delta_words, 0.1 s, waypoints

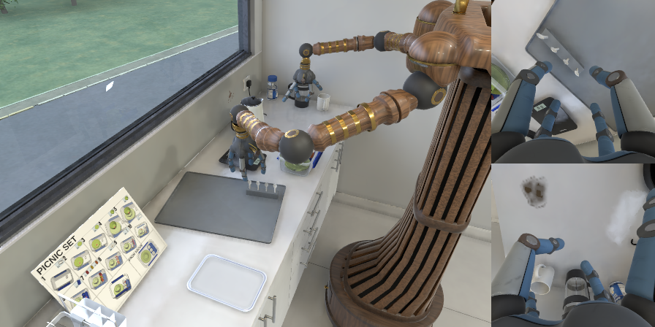R 333 933 2029, 0 100 -2, -55 2 84, 53, tips 0 -37 179, 146 0 158, 0 36 179, -146 0 157. L -6 960 1329, 10 99 4, -24 6 -97, 93, tips 0 57 188, 69 0 189, 0 -56 188, -72 0 189. Base. Camera 1102, -1 57 82, 100 2 0

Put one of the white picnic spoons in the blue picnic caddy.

R right 0 open 1t500500500i501500500m500500500r500500500 L open 83t500545493i566500477m500451493r436500477 B500500500
